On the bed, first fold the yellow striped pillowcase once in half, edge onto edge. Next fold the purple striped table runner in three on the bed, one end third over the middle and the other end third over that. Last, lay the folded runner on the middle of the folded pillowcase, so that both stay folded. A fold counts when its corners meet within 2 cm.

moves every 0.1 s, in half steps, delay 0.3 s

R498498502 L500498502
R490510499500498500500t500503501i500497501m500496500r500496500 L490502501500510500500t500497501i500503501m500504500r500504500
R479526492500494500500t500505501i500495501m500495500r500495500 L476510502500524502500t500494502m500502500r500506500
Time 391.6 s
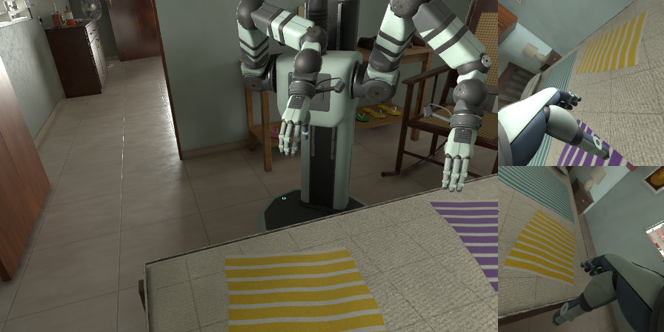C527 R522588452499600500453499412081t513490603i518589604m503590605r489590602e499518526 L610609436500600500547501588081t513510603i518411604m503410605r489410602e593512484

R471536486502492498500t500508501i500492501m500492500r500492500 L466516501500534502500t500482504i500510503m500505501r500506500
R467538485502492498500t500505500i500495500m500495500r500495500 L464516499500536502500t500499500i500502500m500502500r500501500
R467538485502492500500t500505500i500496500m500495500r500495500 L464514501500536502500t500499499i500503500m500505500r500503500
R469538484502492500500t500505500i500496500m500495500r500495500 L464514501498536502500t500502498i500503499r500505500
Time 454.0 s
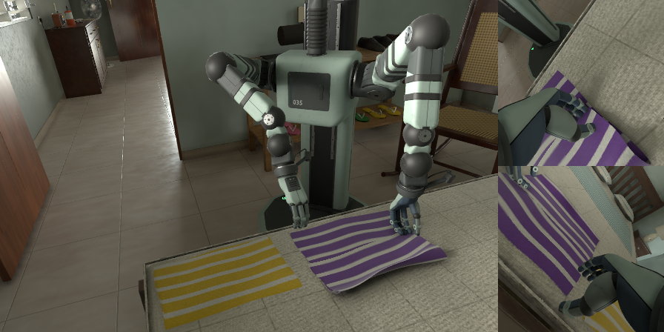C527 R521642450497600508529508405060t512503604i518575605m503575605r489576602e475551510 L596651438516584449525446419022t513477605i518442606m503441605r490444602e598531464

L513506467i500499501
L510506475m500499502
Li500500501
L504506494
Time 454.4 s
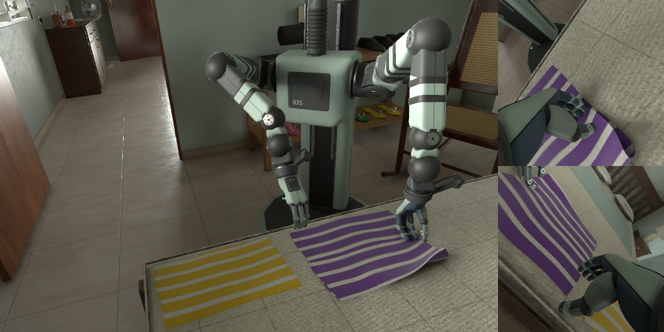C527 R521643450497600508529509405060t512503604i518575605m503575605r489576602e475552510 L598651432516585449525447419023t513477605i518442605m503441605r490444602e599533463

Li500499500m500499501
Li500499500
hold
Li500499500
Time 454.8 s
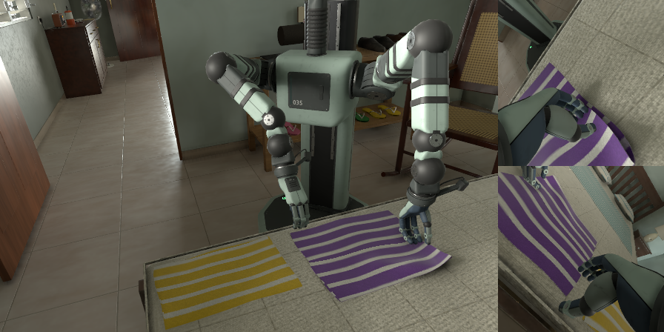C527 R521643450497600508529509405060t512503604i518575605m503575605r489576602e475551510 L599651429516584449525446419021t513477605i518444606m503443606r490444602e599534463

hold
Lm501498501
hold
L502500498
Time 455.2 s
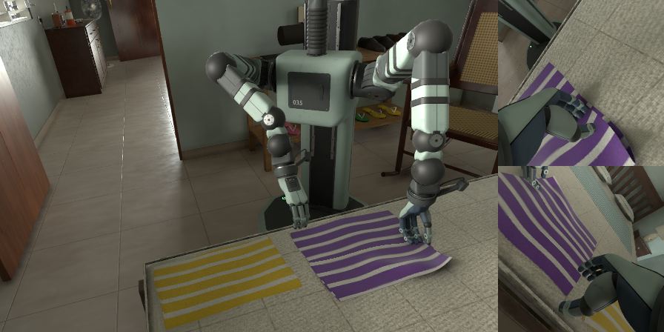C527 R521643450497600508529509405060t512503604i518575605m503575605r489576602e475551510 L599651429516584449525446419020t513477605i518444605m503444605r490444602e599534462

L502490498m500498501
L502476500
L498460506i500501500
L493452517502500502500t500502500i500499500m500499499r500498500
L485458539516500505500t500506500i500495500m500496499r500494500
L478470558529500508500t500509500i500492500m500493499r500491500
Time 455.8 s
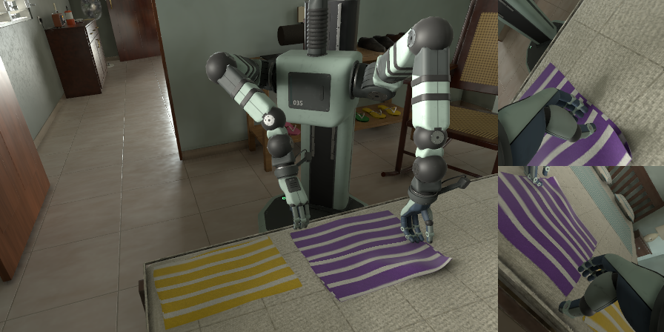C527 R521643450497600508529509405060t512503604i518575605m503575605r489576602e475551510 L599649428516584448525446420022t513477605i518443606m504443606r490444602e599533464

L475482566533500511500t500511500i500490500m500490500r500489500
L473488568533500511500t500511500i500489500m500489500r500489500e520502502
L475494568533500509500t500512500i500489500m500489500r500489500
L475498568535500509500i500492500m500492500r500492500
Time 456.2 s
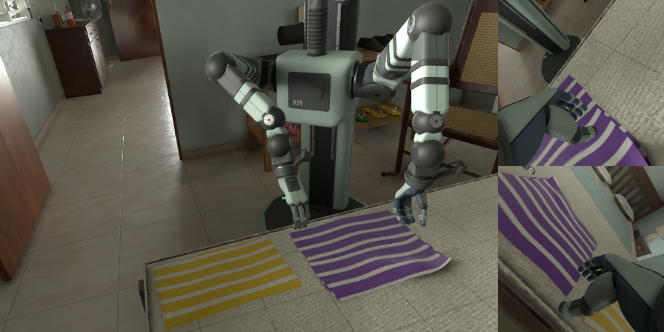C527 R521643450497600508529509405060t512503604i518575605m503575605r489576602e475551510 L596641438512591461527459413033t513483605i518438606m504438605r490437602e600526468

L475500568535500511500
L475504568535500511500
L475510568533498509500
L477512560529498508500
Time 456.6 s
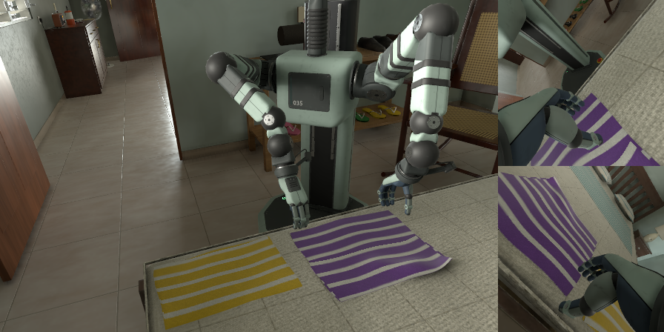C527 R521643450497600508529509405060t512503604i518575605m503575605r489576602e475551510 L591640452506598482529481406056t512495605i518426606m504426605r490426602e604527469

L487508535516500505500
hold
L500498502500500502500
hold
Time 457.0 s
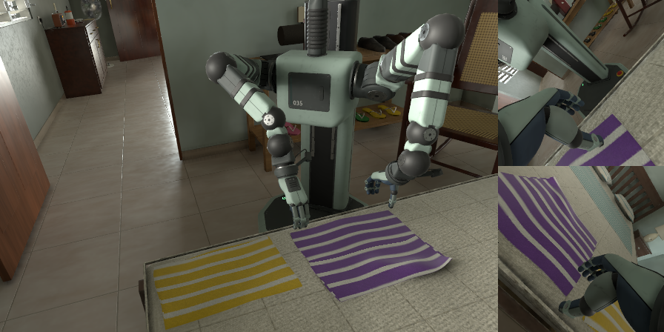C527 R521643450497600508529509405060t512503604i518575605m503575605r489576602e475551510 L585642467498600508530508405059t512497605i518425606m504425605r490424602e606532465

hold
R500520500500504500500 L504522500
R500540498500508500500 L508542497
R502544498 L506544498
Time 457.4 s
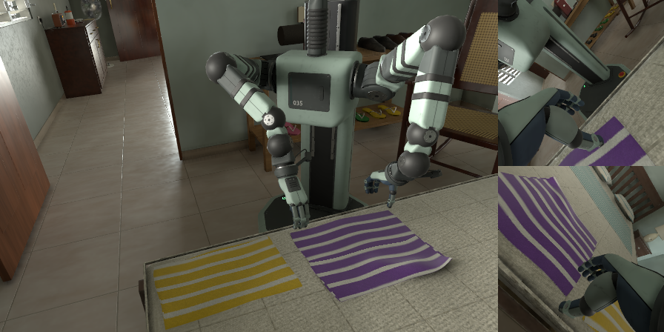C527 R521643450497600508529509405060t512503604i518575605m503575605r489576602e475551510 L585642468497600508529509405060t512497605i518425606m504425605r490424602e607533465

R500536500500502500500 L502536500
R498526504 L500526502
R498518504 L498516504
R497508512 L495508516
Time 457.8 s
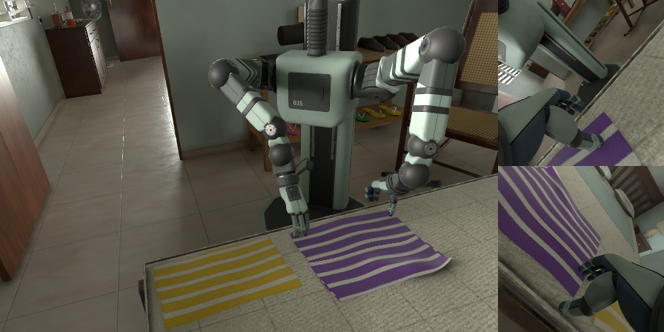C527 R521649449497600509526509404060t512503604i518575605m503575605r489576602e476556508 L586649467497600509530509405060t513497605i518425606m504425605r490424602e606538461

R492504527498498500500e479504508 L492506531
R485508541492498497500m500499501 L490504545
R484510547483498493500 L486504553502500500500t500492501
R487510539479498494500 L489506543498500496500t501490501
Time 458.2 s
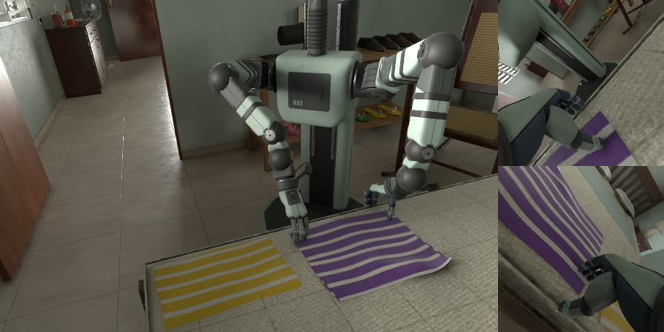C527 R521653451498600508526508404061t512503604i518576605m503577605r489576602e476559507 L586653469498600507530508405065t513503604i518425606m504425605r490424602e605541459

R492510527482498495500m500494500 L492506527493500492500t501488501e488500499
R495510516484500495500m500493500 L495508518489502489500t501487501e482498499
R495510514484500495500m500492500 L497508516487502485500t501486501
R495510514483500493500 L495508518485502483500t501486501
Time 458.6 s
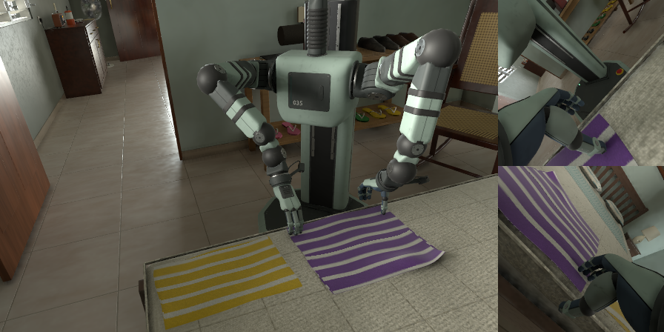C527 R518654458502600494527494404062t512503604i518575605m503580605r489576602e467560511 L584654476500600504530504405067t512504604i518425606m504425605r490424602e603539460

R495508514483498493500m500492500 L495510516483502485500t502486500
R495508514484498495500 L497510516483502485500
R497510512482500495500 L497508516485502483500t501487500
R497510512481500493500m500494500 L497508516485502483500t501488500
